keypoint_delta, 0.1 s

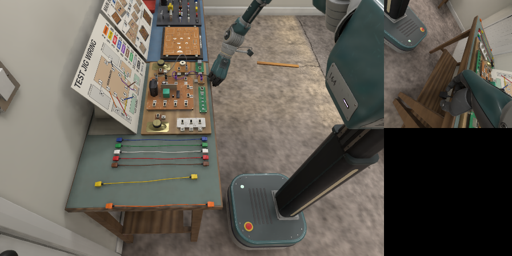R 125 794 836, -32 92 24, -17 19 -97, 13, tips 15 28 125, 15 67 126, 6 43 74, -10 41 66, -21 39 59. Base. Camera 1550, 1 82 57, 100 -1 0

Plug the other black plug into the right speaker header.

R495500501509502503507504494t500500500i500500500m500500500r500500500l500500500 B500500500
